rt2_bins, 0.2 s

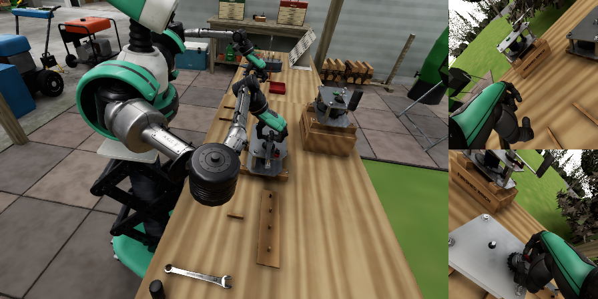R 458 -71 992, 0 0 -100, 100 -8 0, 9, tips 19 30 107, 18 64 108, 6 44 75, -10 42 67, -21 41 60. L 445 375 1023, 0 0 -100, -94 34 0, 21, tips 17 -22 107, 17 -72 108, 6 -44 74, -10 -40 66, -22 -39 59. Base. Camera 283 -702 1447, 2 78 -62, 100 1 5

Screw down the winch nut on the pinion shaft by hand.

0 128 128 128 128 128 128 226 121 128 128 134 127 128 128 128 128 128 128 128 128 128 128 128 128 128 128 128 128 200 128 128 128 128 128 128 128 128 128 128 128 128 128 128 128 128 128 128
